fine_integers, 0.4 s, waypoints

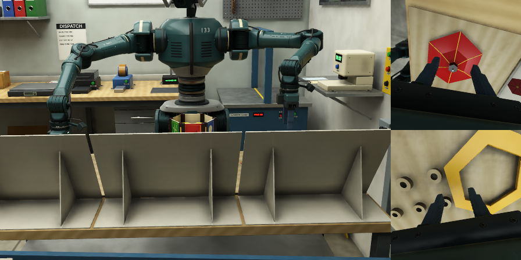R 541 -467 69, 0 0 -100, 100 -2 0, 48. L 450 358 171, 0 0 -100, 100 -1 0, 62. Base. Camera 2002 -12 597, -96 1 -28, 2 100 -1
54076,-46712,6907,-22439,-21938,50,4812,44983,35767,17122,-22274,-22110,8,6245,0,0,0

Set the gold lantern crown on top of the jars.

54263,-46596,2454,-22257,-22200,31,4812,44973,35786,17109,-22273,-22111,14,6245,-11,17,1
